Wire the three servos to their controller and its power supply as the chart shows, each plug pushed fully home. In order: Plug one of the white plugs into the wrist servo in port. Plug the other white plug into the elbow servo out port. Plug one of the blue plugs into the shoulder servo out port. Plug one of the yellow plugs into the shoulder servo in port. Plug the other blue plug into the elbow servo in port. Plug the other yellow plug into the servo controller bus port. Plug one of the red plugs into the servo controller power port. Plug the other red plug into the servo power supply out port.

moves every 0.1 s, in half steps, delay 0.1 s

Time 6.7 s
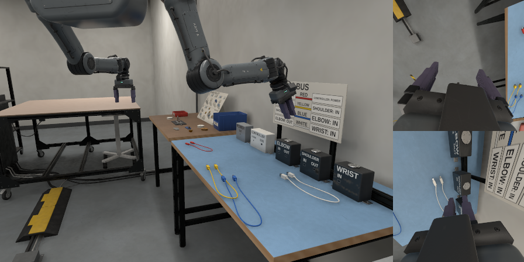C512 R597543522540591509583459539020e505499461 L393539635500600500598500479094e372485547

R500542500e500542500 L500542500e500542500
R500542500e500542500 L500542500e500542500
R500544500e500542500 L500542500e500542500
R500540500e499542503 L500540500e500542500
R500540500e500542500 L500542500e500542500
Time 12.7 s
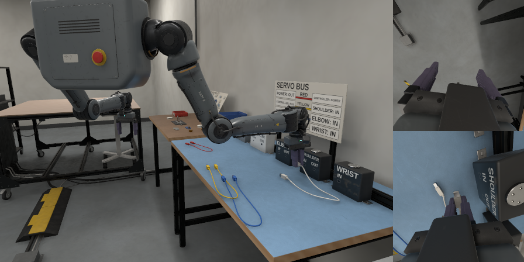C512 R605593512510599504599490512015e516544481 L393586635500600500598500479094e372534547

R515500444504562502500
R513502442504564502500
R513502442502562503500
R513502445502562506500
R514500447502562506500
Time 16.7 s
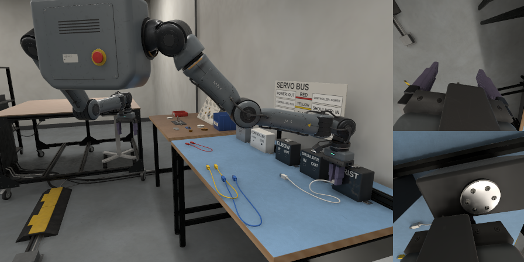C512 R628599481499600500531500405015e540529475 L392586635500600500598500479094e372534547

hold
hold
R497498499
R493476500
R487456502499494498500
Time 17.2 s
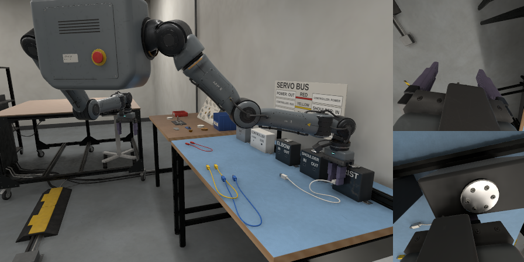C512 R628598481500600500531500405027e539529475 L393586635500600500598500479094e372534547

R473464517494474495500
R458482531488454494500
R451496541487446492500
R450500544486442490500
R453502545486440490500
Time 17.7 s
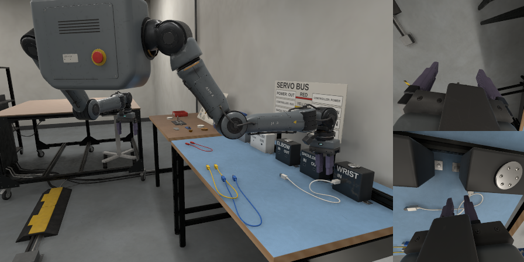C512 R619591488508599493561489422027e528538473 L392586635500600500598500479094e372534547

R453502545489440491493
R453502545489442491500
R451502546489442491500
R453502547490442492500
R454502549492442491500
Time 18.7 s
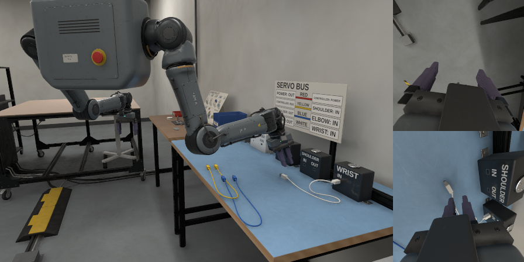C512 R593591514537593502590463522020e503549459 L392586635500600500598500479094e372534547

R478500525501470494500
R489500512501486497500e486502497
R498500504502496499500
hold
hold
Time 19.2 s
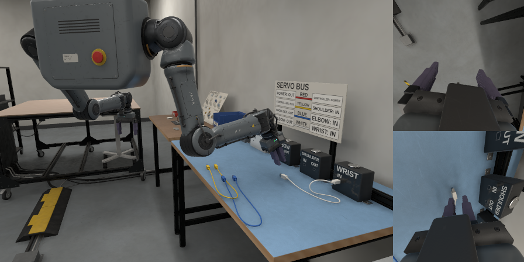C512 R588591518540591509583459539020e499549456 L393586635500600500598500479094e372534547

hold
R500500500
R501508497
R503524491
R507536485
R507542483
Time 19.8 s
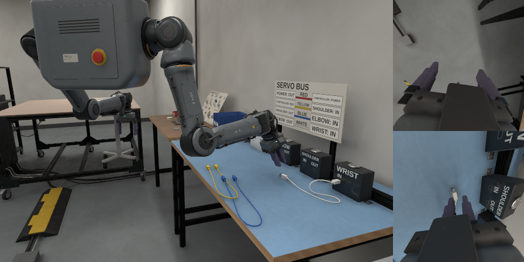C512 R589594517540591509583459539020e499549454 L393586635500600500598500479094e372534547

R506542484
R506536488
R504528492
R502522496
R501518497
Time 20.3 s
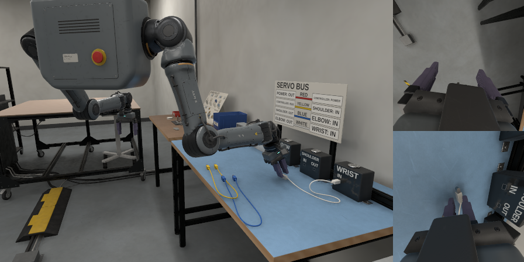C512 R591604514540591509583459539020e501547450 L393586635500600500598500479094e372534547

R500512500
R504512502
R513514505
R513514505497500502497
R503512501497500502500
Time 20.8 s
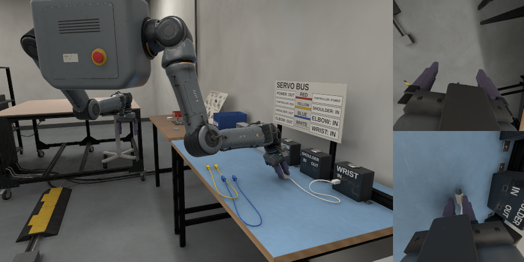C512 R593606515541591511582458538021e503547450 L393586635500600500598500479094e372534547

hold
R496506498498500501497
R496506498498500501500
hold
R499508498497500509500
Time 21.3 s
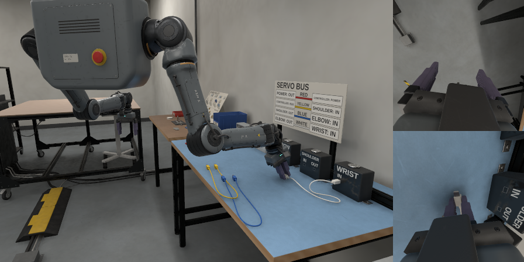C512 R594606515541591509583459539017e504547451 L393586635500600500598500479094e372534547

R499510498494498523500
R499512498491498533500
R499514498491498536497
R502514499491500536500
R501514497491500536500
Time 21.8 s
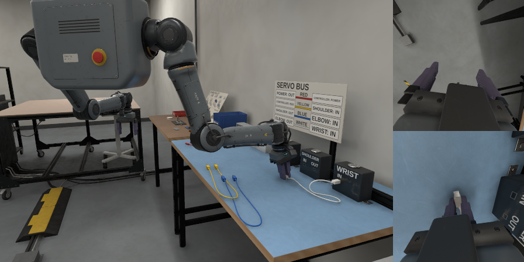C512 R594608515519598505589481542016e508548468 L393586635500600500598500479094e372534547

R499512498494500526500
R499508498
R499506498498500501500
hold
hold
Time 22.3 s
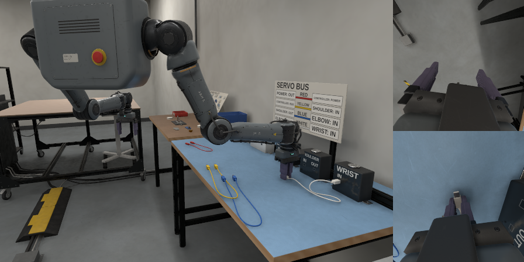C512 R594609515500600500591500542016e515544479 L393586635500600500598500479094e372534547

hold
hold
R501478497502500496492
R501450502503502491492
R502428511505512487492
R500426522506524488500
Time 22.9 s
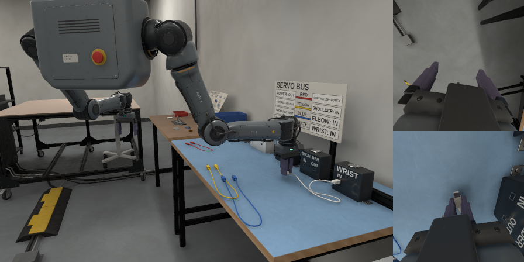C512 R594601515505600502591495540015e513546480 L393586635500600500598500479094e372534547

R498454536507542495500
R497484546507556500500
R497498548507562503500
R494502548507562503500
R492502549505562504500
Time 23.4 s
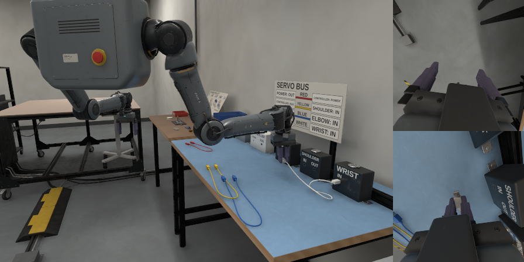C512 R593593526509599504599491494015e509546484 L393586635500600500598500479094e372534547

R492502549505562504500
R495500549503562505500
R494500548503562505500
R494500548502562506500
R494502548500562507500
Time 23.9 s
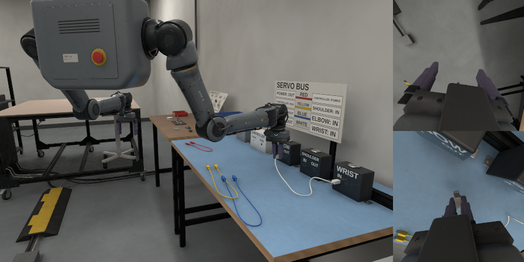C512 R591593539507600503579496438015e512544488 L393586635500600500598500479094e372534547

R494502548500562507500
R496502547500560507500
R507510541500550507500
R522518536501536504500
R531520524501518502500
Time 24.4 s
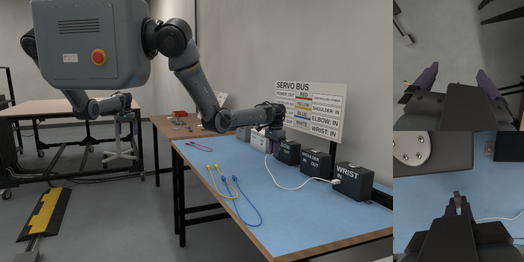C512 R591595552500600500536500407015e518539497 L392586635500600500598500479094e372534547

R529520514
R518514505500500500500
hold
hold
hold
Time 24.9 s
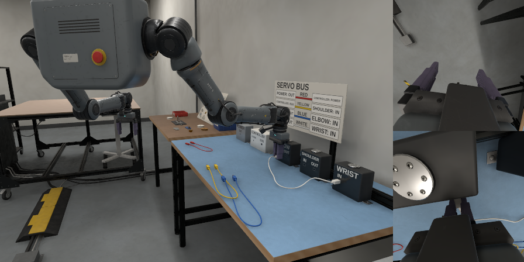C512 R597599555500600500531500405015e523533502 L393586635500600500598500479094e372534547

R506500501
R511500502
R512498504
R511500502
R509500503
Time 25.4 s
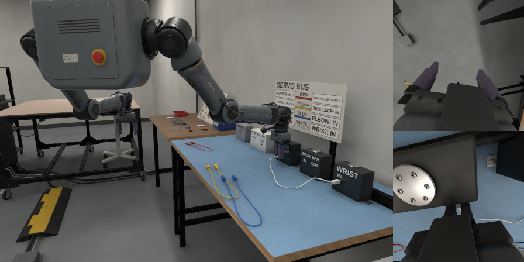C512 R599599555500600500531500405015e525532503 L393586635500600500598500479094e372534547

R509500503
R509498503
R511500502
R512500504
R513498505
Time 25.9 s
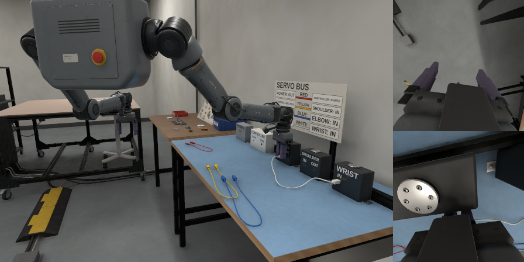C512 R601599556500600500531500405015e528529505 L393586635500600500598500479094e372534547

R516498506
R519498506
R522498507
R525498507
hold
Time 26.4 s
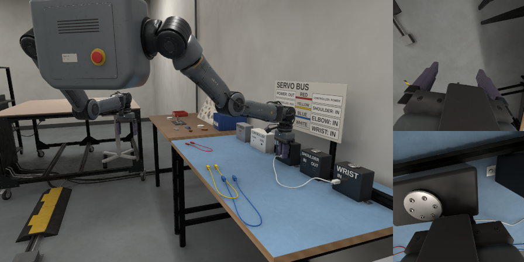C512 R604599557499600500531500405015e531525507 L392586635500600500598500479094e372534547

hold
hold
hold
R509498503
R504500502502500496512
R503500501
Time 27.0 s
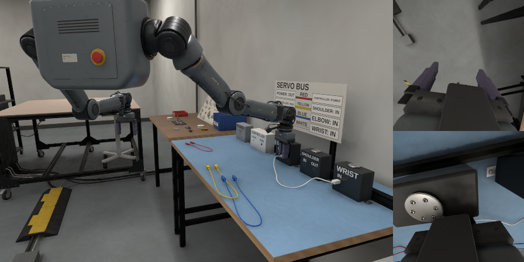C512 R604599557499600500531500405015e532524507 L392586635500600500598500479094e372534547

hold
hold
hold
hold
R497494499
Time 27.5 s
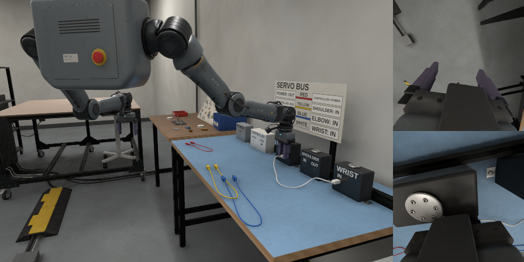C512 R604599557500600500531500405027e531525507 L393586635500600500598500479094e372534547

R492472496499500498500
R483452490495496493500
R466464475489482481500
R448486463483470465500
R429498454479462459500
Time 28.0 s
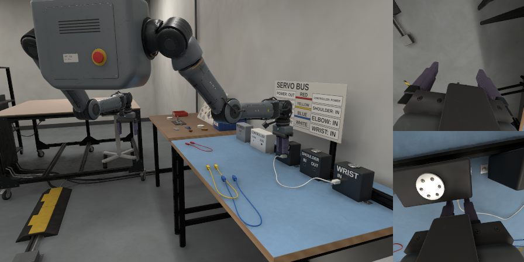C512 R601591554508600497537494407027e525533500 L393586635500600500598500479094e372534547

R421500450474456459500
R416500446472452466500
R407502443469448476493
R396504438465448488500
R392504436462448495500
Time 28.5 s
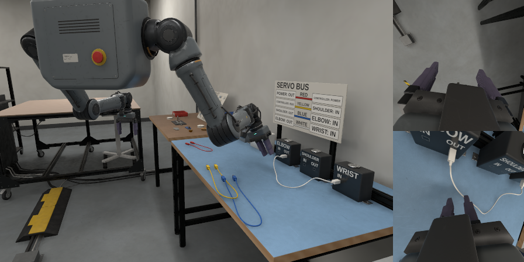C512 R579590540545588486563458435027e522542464 L393586635500600500598500479094e372534547

R394502437465446502500
R395504439472446509500
R393506443481446515500
R395506446488446521500
R414504457492454520500
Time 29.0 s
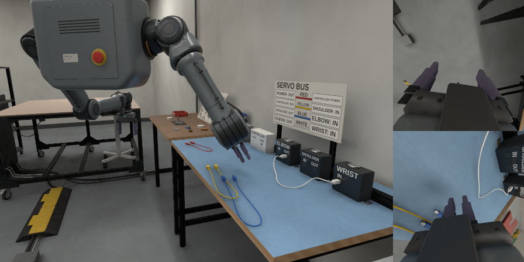C512 R550591524550586488585449487020e522536440 L393586635500600500598500479094e372534547

R437504468496468515500
R464502483498482508500
hold
hold
hold
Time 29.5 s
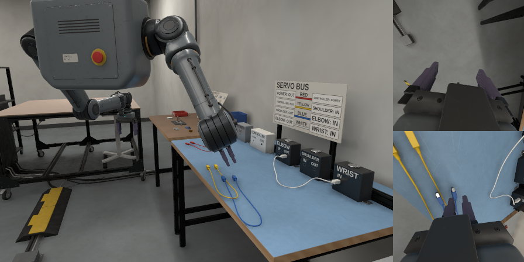C512 R535591516542591497590459512020e513534428 L393586635500600500598500479094e372534547

hold
R500516493498500501500
R501532487
R503542483
R505542482
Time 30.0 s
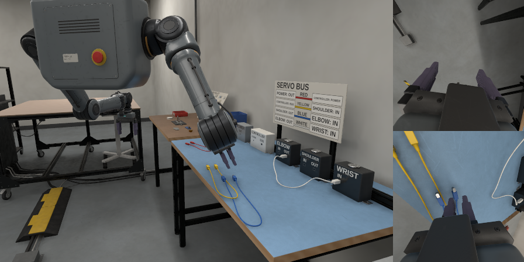C512 R535595515541591496591459512020e513534427 L393586635500600500598500479094e372534547

R501538484
R502532489
R501526494
R501522497
R500514500
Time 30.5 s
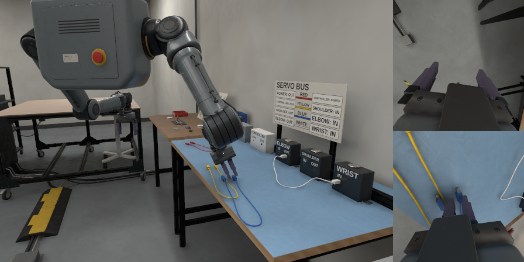C512 R536605511541591496591459512020e516531426 L393586635500600500598500479094e372534547

R500512500
R510514500
R518514502499500503497
R516514501
hold
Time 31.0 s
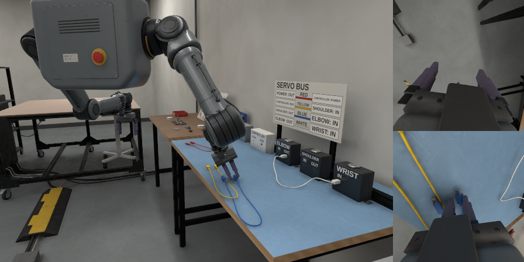C512 R539606512542591497590458511021e517531427 L393586635500600500598500479094e372534547

R494508499500502500500
R497508499500500500497
R497508499
hold
hold
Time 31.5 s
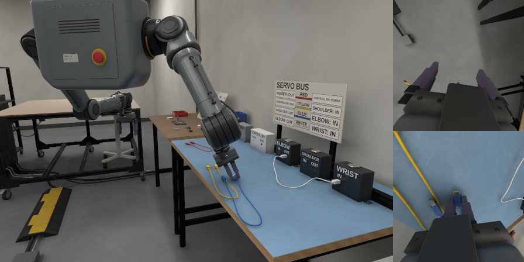C512 R539606512541591497591459511017e515532427 L393586635500600500598500479094e372534547

hold
Re497504502
Re493508505
Re493508507
Re491512511
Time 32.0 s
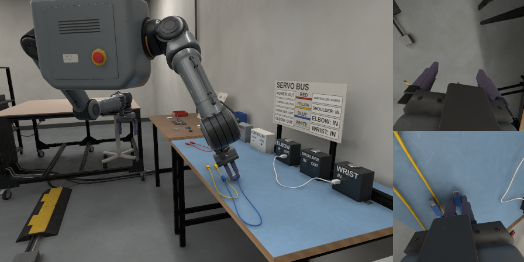C512 R539606512541591497591459511017e514533426 L393586635500600500598500479094e372535547

Re489516515
Re476522519
R497508502500500510500
R499510503502500520500
R501510502502498528497
R503510501503498532500
